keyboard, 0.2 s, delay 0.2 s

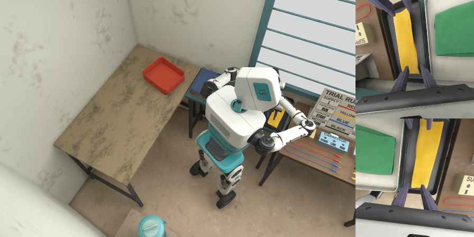R 616 1711 1036, 11 99 -6, 88 -12 -46, 40. L 687 1710 1203, 28 95 -15, -84 32 45, 40. Base. Camera 2596, -4 85 52, 100 4 0

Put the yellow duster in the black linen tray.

-
